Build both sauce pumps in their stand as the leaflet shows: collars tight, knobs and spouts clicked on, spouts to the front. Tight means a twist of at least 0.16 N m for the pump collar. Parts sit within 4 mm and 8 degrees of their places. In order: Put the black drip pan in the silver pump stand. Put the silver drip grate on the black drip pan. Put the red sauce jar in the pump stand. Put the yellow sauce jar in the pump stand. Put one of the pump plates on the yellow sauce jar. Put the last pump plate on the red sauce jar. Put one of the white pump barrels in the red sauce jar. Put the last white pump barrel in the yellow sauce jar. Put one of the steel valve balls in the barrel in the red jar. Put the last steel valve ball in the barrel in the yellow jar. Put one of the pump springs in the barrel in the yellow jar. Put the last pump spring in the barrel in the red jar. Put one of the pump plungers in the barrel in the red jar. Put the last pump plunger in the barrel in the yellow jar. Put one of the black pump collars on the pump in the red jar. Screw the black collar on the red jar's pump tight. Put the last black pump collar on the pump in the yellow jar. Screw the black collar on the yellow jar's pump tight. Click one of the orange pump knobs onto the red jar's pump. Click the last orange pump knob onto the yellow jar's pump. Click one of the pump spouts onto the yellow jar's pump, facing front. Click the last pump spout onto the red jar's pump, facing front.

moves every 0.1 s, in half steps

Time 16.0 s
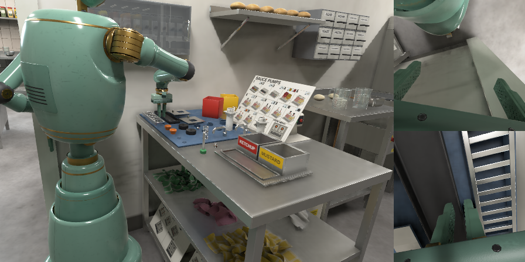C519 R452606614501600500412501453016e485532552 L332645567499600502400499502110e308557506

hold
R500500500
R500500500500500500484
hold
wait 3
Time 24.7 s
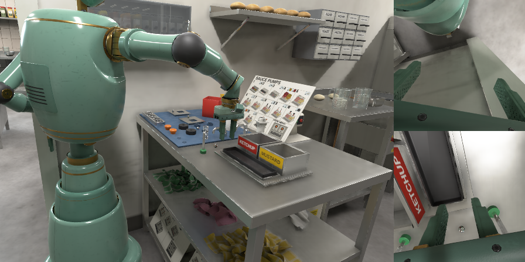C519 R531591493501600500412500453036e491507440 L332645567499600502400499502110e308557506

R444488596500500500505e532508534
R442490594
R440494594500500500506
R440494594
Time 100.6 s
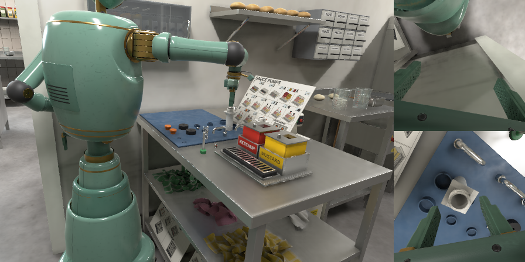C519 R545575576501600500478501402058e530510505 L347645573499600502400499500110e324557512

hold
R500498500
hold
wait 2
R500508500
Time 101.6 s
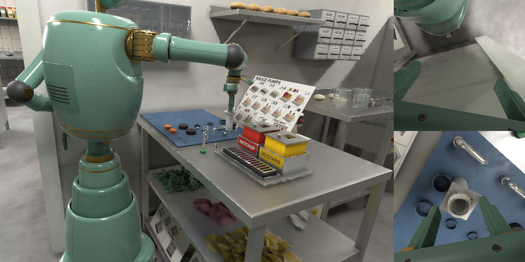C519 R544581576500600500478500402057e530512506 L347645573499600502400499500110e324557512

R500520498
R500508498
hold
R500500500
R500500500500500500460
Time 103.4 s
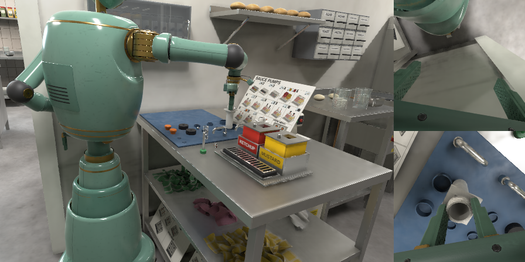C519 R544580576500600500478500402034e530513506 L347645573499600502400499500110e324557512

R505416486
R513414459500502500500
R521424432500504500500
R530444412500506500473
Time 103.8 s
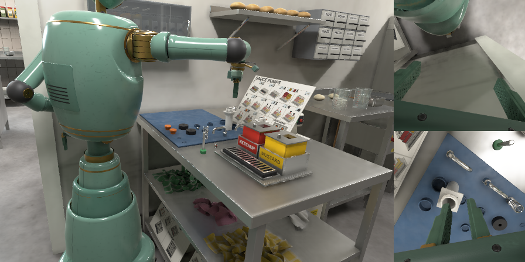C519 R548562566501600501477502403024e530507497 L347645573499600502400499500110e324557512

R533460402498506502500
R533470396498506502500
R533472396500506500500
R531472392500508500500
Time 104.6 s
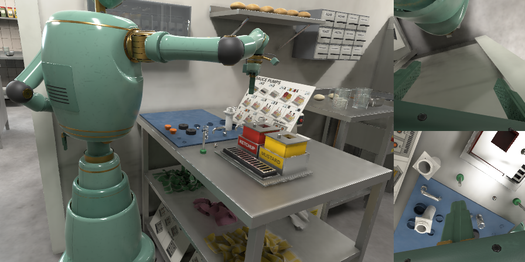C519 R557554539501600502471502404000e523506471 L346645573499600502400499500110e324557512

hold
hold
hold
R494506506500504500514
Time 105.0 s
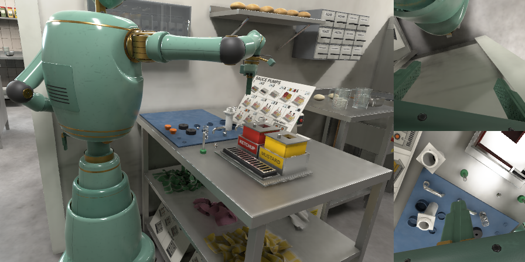C519 R557554539501600502470502405000e525506474 L347645573499600502400499500110e324557512

R490514525500508500515
R483524543500516500500
R480532557500522500514
R475538572500528500500
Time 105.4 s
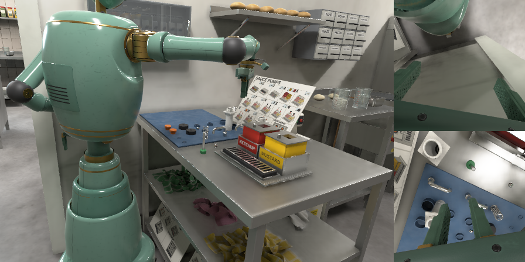C519 R554559548501600501461502408029e527507480 L347645573499600502400499500110e324557512

R473542580500530500514
R473544582500532500500
R473546580500532500511
R473544574500528500500e509506568
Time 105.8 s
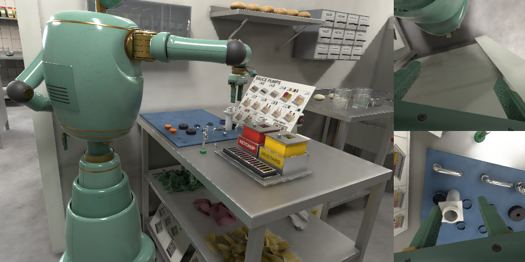C519 R547570566501600500439500421054e530509494 L347645573499600502400499500110e324557512

R476538566500526500504
R483526549502520500500
R486516531502512500500
R493506515
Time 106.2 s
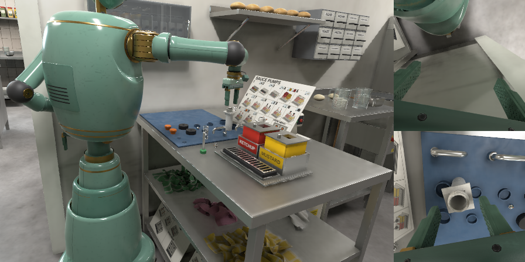C519 R544575575501600500429501429058e530510504 L347645573499600502400499500110e324557512

hold
hold
R500506502
R498516502
R498530502
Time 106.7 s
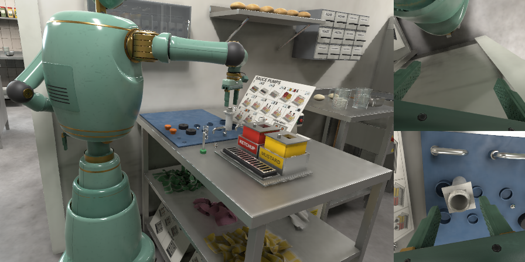C519 R544577576501600500429501429058e530511505 L347645573499600502400499500110e324557512

R500538500
R500532498
R498520498
R498508498
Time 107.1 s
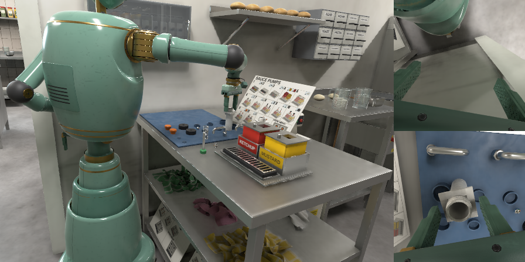C519 R544583576501600500429501429058e530513506 L347645573499600502400499500110e324557512

hold
R500500500
R500500500500500500460
R500500500500500500460
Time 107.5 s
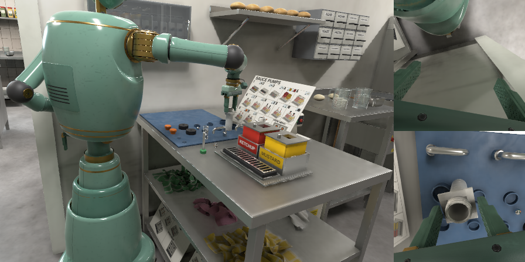C519 R544583576501600500429501429037e530514506 L347645573499600502400499500110e324557512

R500498500500500500462
hold
hold
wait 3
R500484498
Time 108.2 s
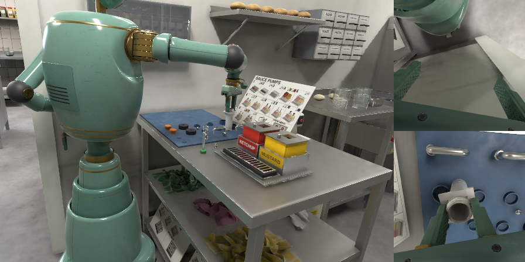C519 R544583576501600500429501429033e530513506 L347645573499600502400499500110e324557512

R500466498
R501436492
R505414484
R513410459500504500500
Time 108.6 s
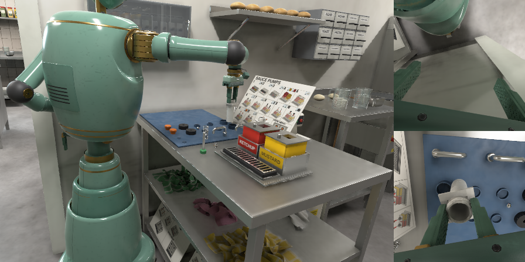C519 R545569573501600501429501429033e531509503 L347645573499600502400499500110e324557512

R521422432498508502500
R530442410498512502500
R533460400498512500500
R533470396500512500500
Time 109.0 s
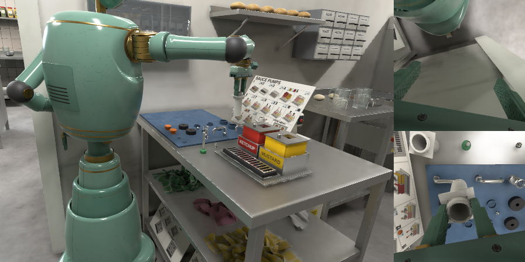C519 R550559557501600501425501434033e529506488 L347645573499600502400499500110e324557512

R531474394500512500500
R531474394498512500500
R533474396498512500500
R535472395498512500500
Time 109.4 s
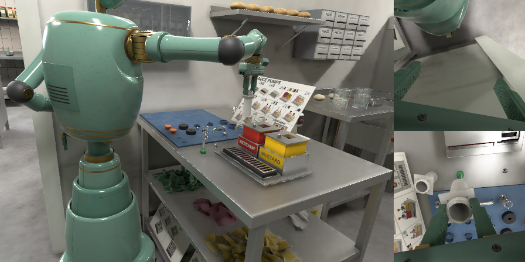C519 R557553536501600501419501441033e523507471 L347645573499600502400499500110e324557512

R533470394500514502500
R533472392500514502500
R535476393498512500500
R533486402498512500500e477510463
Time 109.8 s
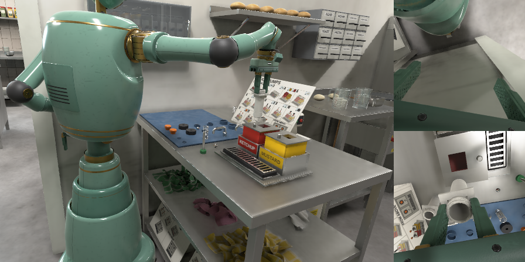C519 R565547511500600501414501449033e517508460 L347645573499600502400499500110e324557512

R530496414498510500500e480510469
R518512445498506498500e485508479
R506522476e491506487
R500518494e496504494
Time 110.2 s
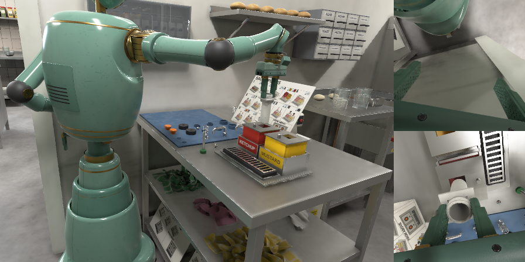C519 R568550501501600500412501453033e514509456 L347645573499600502400499500110e324557512

R500506500500500500500e500502498
R500500500e500500500
Re500500500
hold
hold
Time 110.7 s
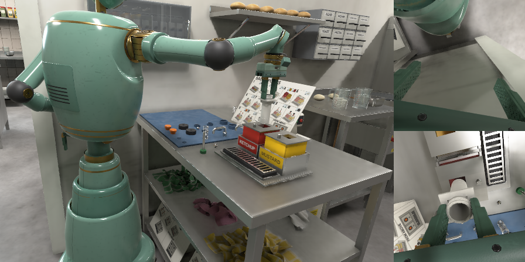C519 R568551501501600500412501453033e514510455 L347645573499600502400499500110e324557512

R500504502
R500508502500500502500
R500512502
R500514502
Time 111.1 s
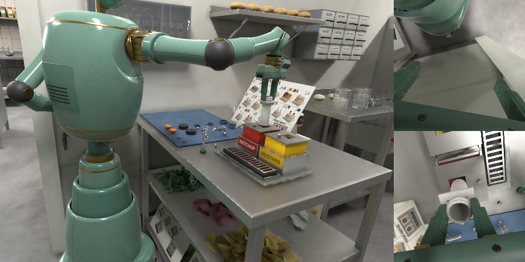C519 R568553502500600500412500453033e514510456 L347645573499600502400499500110e324557512

R500514500
R500512498
hold
hold
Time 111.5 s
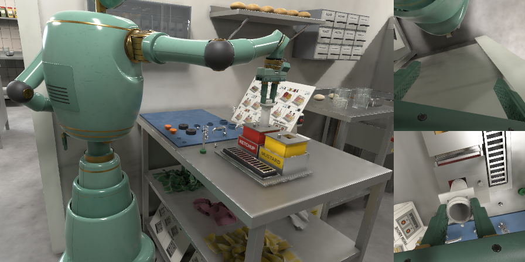C519 R568555502500600500412500453033e514510455 L347645573499600502400499500110e324557512

hold
R498506500
R498518500
R498534500
R500548502
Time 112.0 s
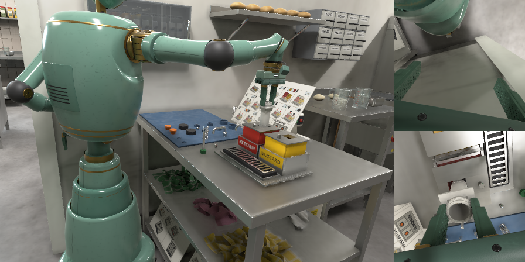C519 R568558502500600500412500453033e513510455 L347645573499600502400499500110e324557512

R500556500
R502556500e500510500 Le502500500
R500550500
R500542502
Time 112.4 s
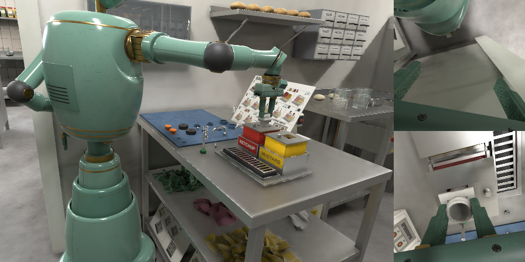C519 R568571502500600500412500453033e513511455 L347645573499600502400499500110e324557512

R498532500
R500520500
R500514500
R500512500
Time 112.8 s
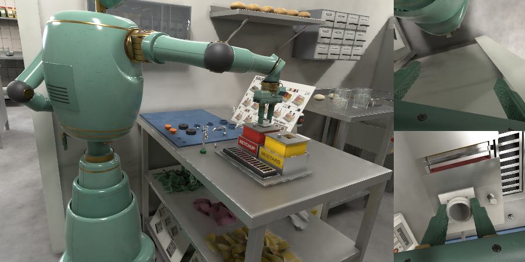C519 R568576502500600500412500453033e514512455 L347645573499600502400499500110e324557512

hold
R498502500
hold
hold
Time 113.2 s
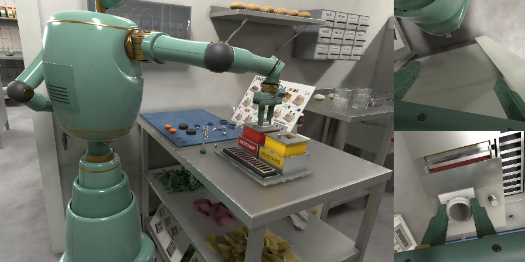C519 R568577502500600500412500453033e514512455 L347645573499600502400499500110e324557512

R500498500
hold
R500498500500500500514
R500498500500500500512
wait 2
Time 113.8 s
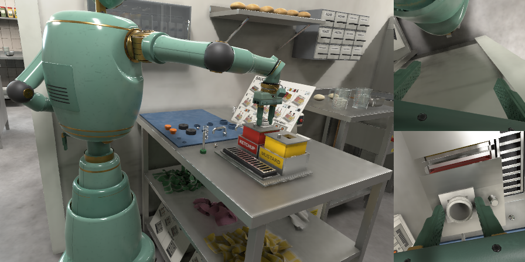C519 R568577502500600500412500453045e514512456 L347645573499600502400499500110e324557512

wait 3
R498500500
hold
hold
R500500500
hold
hold
R498488502
R498472504
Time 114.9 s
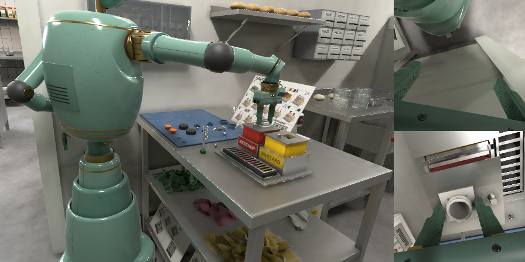C519 R568576502500600500412500453045e514511455 L347645573499600502400499500110e324557512

R503454514500502500500
R508446530500504500504
R512466555500514500500
R515496577498524500503
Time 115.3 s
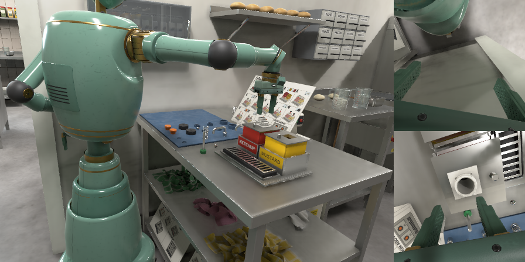C519 R570568510500600500409500459052e516510459 L347645573499600502400499500110e324557512

R518518591498528500500
R519524597500528498503
R521524599500528498500
R521524597502528498500
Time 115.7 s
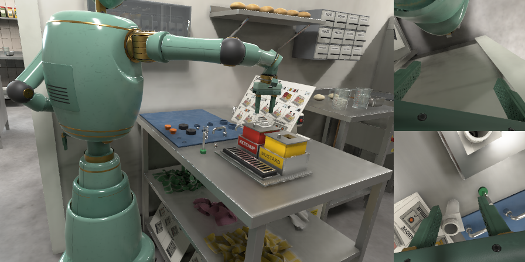C519 R574573530500600499402500479055e525508475 L347645573499600502400499500110e324557512

R518524593502526498500e530492588
R516520583500524498503
R512510561500518498500
R507508538502510498500
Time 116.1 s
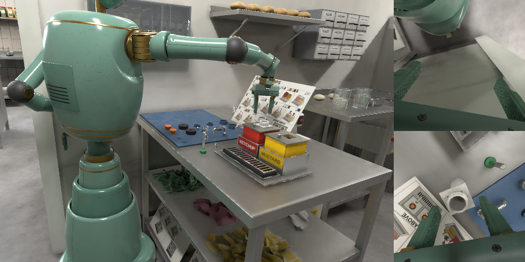C519 R577576546500600499400500494058e530507492 L347645574499600502400499500110e324557512

R505504516502504498500
R502500504
hold
hold
R500508498500498500500
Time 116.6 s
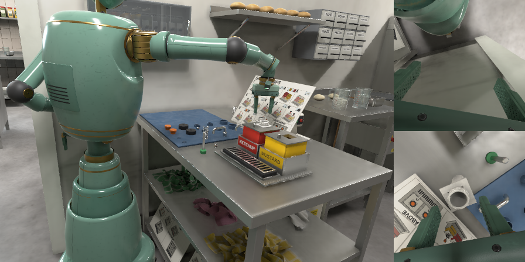C519 R577577547501600499400501495058e530507494 L347645573499600502400499500110e324557512

R502516496
R502528496500496500500
R502536498
R500532498
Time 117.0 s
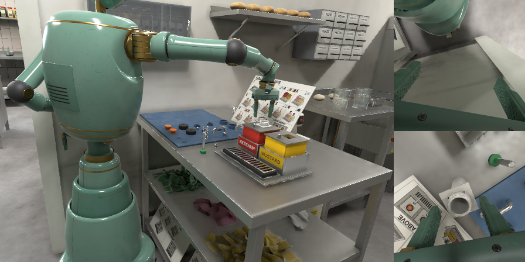C519 R578582546501600499400501492058e530509495 L347645573499600502400499500110e324557512

R500522500
hold
hold
hold
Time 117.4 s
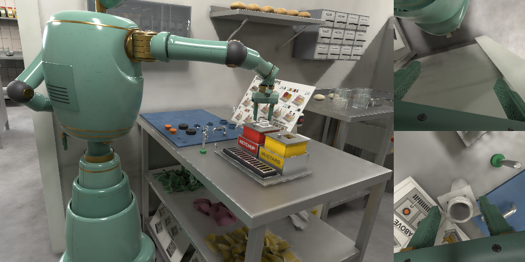C519 R578585546501600499400501492058e530510495 L347645573499600502400499500110e324557512

R500500500500500500460
R500500500500500500460
R500498500500500500460
R500498498500500500490
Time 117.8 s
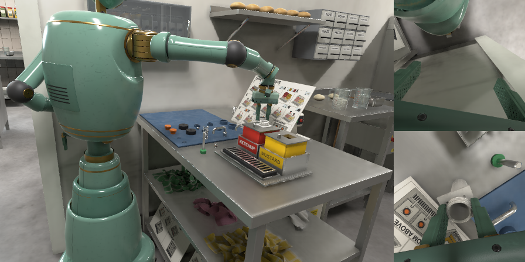C519 R578585546501600499400501492034e530510495 L347645573499600502400499500110e324557512

R498498498500500500490
R498500500500500500490
hold
hold
R500498500
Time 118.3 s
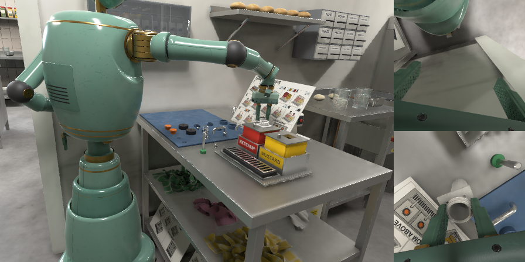C519 R578585546501600499400501492034e530510495 L347645573499600502400499500110e324557512

hold
hold
R500484500
R502464500
R502434498
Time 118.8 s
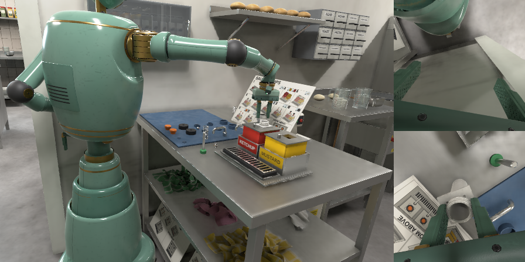C519 R578580546501600499400501493034e530509495 L347645573499600502400499500110e324557512

R501410490
R500404470500498502500
R502408448500494502500
R505422425500492500500
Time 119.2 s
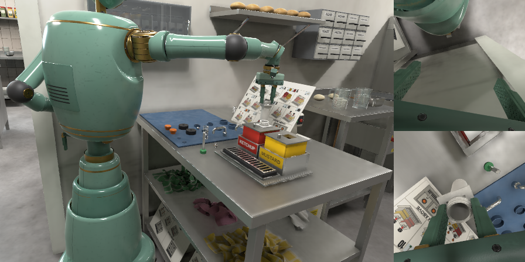C519 R579561539501600500401501490034e529505488 L347645573499600502400499500110e324557512

R508432409500492500500
R509442399500490502500
R511448393498490502500
R509454389498490500500
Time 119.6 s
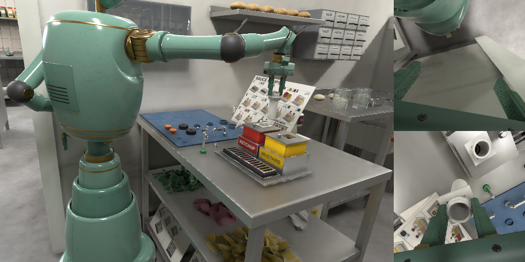C519 R581551521500600500401500484034e525505475 L347645573499600502400499500110e324557512

R506462387498490500500
R504470387498490500500
R506476385498490500500
R508484383500490500500
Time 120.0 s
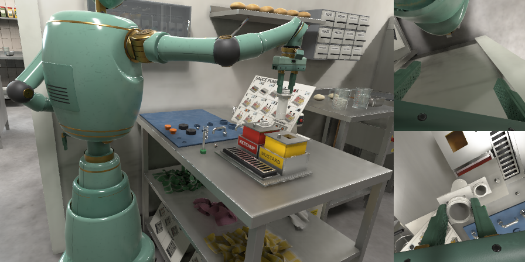C519 R583543494501600500403501476034e520507465 L347645573499600502400499500110e324557512

R510492383500490500500e482520473 Le500500500
R509506391498490500500
R506522409498492500500
R502534446498494500500
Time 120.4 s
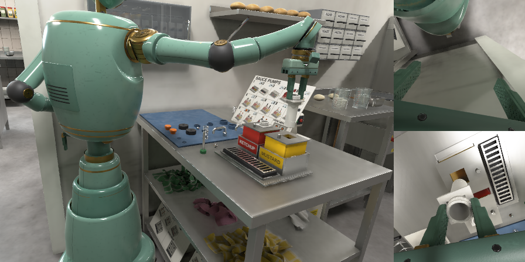C519 R584545475500600500405500470034e517511459 L347645573499600502400499500110e324557512

R501534478
R500522496
hold
hold
hold
